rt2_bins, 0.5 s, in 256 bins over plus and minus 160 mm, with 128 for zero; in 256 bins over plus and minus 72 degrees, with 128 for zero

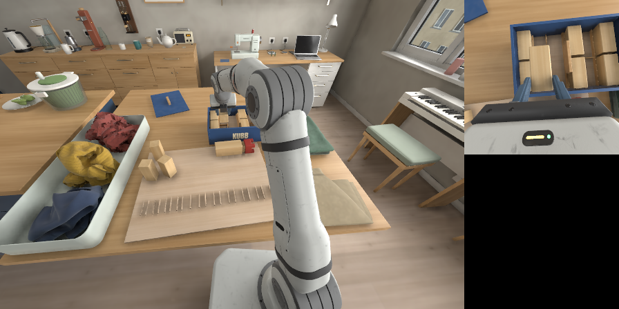R 724 233 1023, 48 6 -87, 14 -99 1, 44. Base. Head 3 46. Camera 4 154 1465, 70 3 -72, 5 -100 0

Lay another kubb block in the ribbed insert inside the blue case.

0 126 124 88 136 136 129 175 128 128 128 128 128
